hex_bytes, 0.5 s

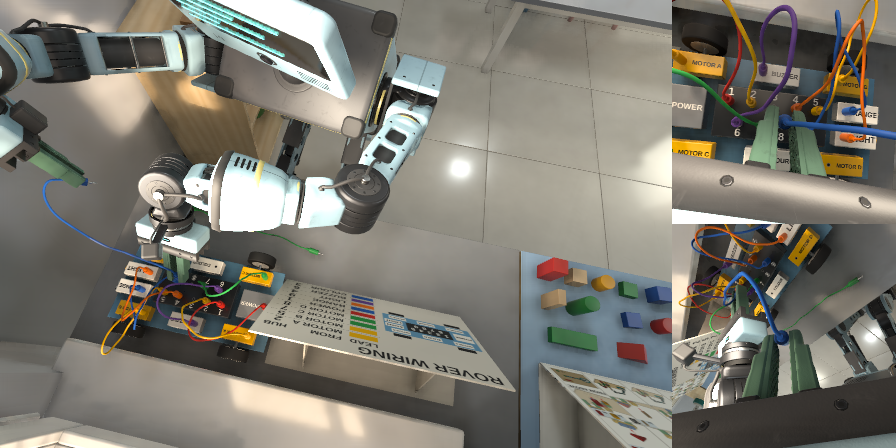R -394 503 289, 39 91 -16, -52 36 78, 12. L -273 673 174, -15 85 -50, -96 0 29, 12. Base. Camera 1565, 4 92 39, 100 -5 0

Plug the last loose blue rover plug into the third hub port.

98F96CB67752A1C4D8FFF76B7CEAAA800800800FFF800800800
